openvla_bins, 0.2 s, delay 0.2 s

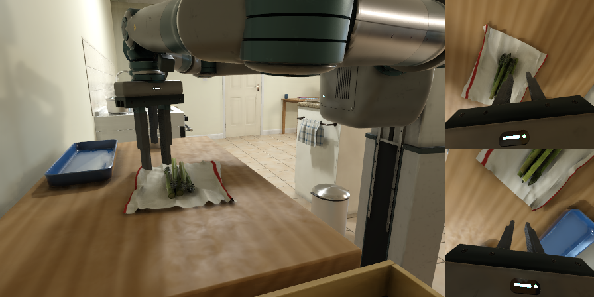R -223 -25 792, 2 97 25, -70 19 -69, 29. L -141 27 564, 2 97 25, -71 19 -68, 36. Base. Camera 235, -2 -97 -24

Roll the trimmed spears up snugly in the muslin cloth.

127 130 122 127 114 125 58 125 130 121 127 108 124 63 128 128 128
